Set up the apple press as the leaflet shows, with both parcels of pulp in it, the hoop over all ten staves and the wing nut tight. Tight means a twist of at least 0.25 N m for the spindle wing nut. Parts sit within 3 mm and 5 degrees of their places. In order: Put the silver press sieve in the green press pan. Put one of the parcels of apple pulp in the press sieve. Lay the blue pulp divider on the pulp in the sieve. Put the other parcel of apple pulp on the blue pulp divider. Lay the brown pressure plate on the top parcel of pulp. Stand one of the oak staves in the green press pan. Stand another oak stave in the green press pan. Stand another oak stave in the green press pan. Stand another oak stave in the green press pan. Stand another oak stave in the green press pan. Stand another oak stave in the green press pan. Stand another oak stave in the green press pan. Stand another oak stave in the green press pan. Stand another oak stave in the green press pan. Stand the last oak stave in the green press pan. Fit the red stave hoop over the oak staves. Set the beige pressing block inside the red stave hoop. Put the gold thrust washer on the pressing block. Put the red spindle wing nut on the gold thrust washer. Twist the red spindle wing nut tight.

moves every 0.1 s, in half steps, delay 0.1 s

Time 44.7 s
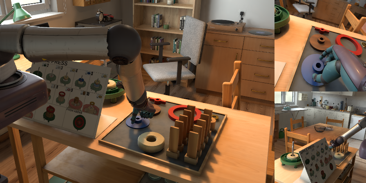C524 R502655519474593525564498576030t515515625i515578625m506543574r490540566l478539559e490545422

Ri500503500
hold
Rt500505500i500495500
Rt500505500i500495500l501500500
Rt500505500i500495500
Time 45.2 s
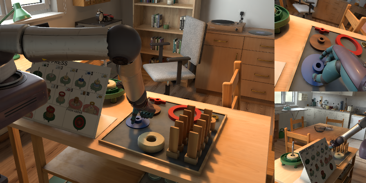C524 R502655519474593525564498576031t515515625i515579625m506543575r490540567l478539560e490545422

Rt500505500i500496500
Ri500496500
Rt500504500i500496500
Rt500504500i500496500
Rt500505500i500496500
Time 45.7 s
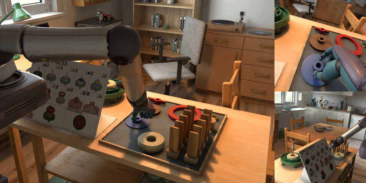C524 R502655519474593525564498576020t515522625i515572625m506543575r490540567l479539560e490545422

Rt500502500i499500500
Rt500506499i500494499m500500499r500500499l500500499
Rt501513497i502487497m500500497r500500497l500500497
Rt501518495i503481495
R498496499t501518495m500500497r500500497l501500497
R498484499t501519495i502481495m500500497r500500497l501501498
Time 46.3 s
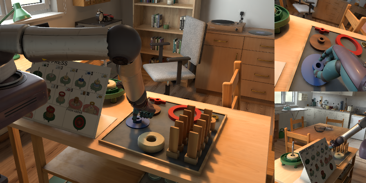C524 R502655519474593525564498576015t515526624i516569625m506543572r490540564l479539557e490545422

R498468499m500500497r500500497l501501498
R496446498m500500497r500500497l500500498
R498432499m500500497r500500497l500500498
R498430499
R498438499t503519494m500500497r500501497l500501498
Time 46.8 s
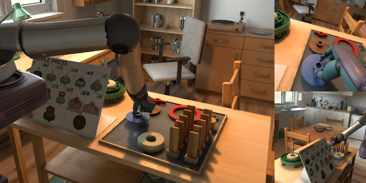C524 R502646519474593525565497576015t514526624i515569625m507543567r490540560l479540554e489538422

R496458498
hold
Rm500501498r500501499l500501498
R498496499
hold
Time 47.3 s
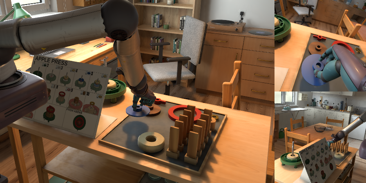C524 R502640519474593525564498576015t515526624i515569626m507544564r490541557l478541551e488530423

Rt502518495m500501499r499501499
R493490506502498501500
R485476520502496501500
R472456542500490500500
R461436564500486500500
R450422581500482500500
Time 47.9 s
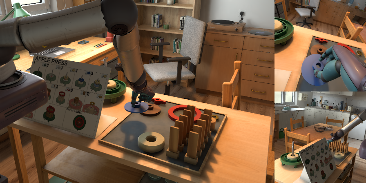C524 R500635523473593524562498578016t515526624i515569626m507545563r489542556l478542551e488527425

R446414590500482500500
R442410595500480500500
R441410597500480500500
R439412601500480500500e438418604
R437414602501480498500e432426604
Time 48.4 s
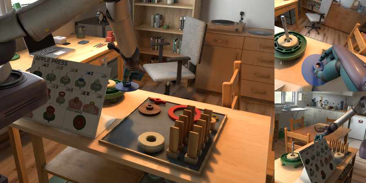C524 R490620540470593521552498585016t515526624i515569626m507545563r489542556l478542551e481510444

R436418603501478498500e426436602
R435420605502478501500e426450597
R435428607502478501500
R433434611500478500500
R431444615500476500500
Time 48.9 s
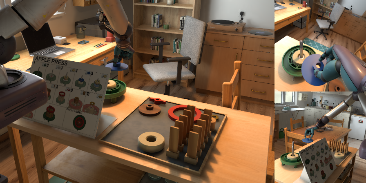C524 R475602564467593516537497593016t515526624i515569626m507545563r489542556l478542551e466497465

R431454616500476500500
R432470613500476500500
R436490603501478498500
R450508581503484499500
R468524547503490499500
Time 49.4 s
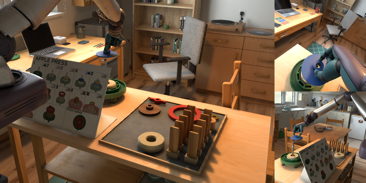C524 R462596587465593510520498598016t515526624i515569626m507545563r489542556l478542551e454499483

R487524521
hold
hold
R499500497
hold
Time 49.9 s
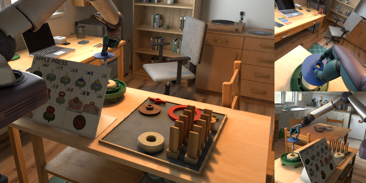C524 R459600591465593509518497598016t515526624i515569626m507545563r489542556l478542551e454504488

hold
hold
hold
R502498496
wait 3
R501506498
R503516499497500501500
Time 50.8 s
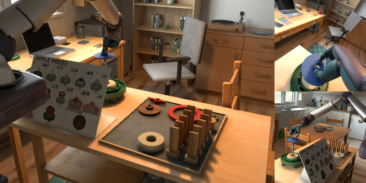C524 R459600591465593509518497598016t515526624i515569626m507545563r489542556l478542551e454504488

R503524499
R501530498
R501538498
R501550498
R501576498
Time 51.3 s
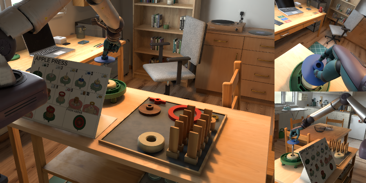C524 R459606591465593508518498598016t515526624i515569626m507545563r489542556l478542551e455508489

R499598497
R499612497
R501612498
R500596496
R502576496
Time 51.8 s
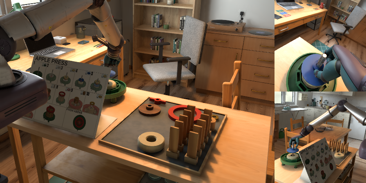C524 R459626592464593508517498598016t515526624i515569626m507545563r489542556l478542551e460522493

R499552497
R499534497
R499520497
hold
hold
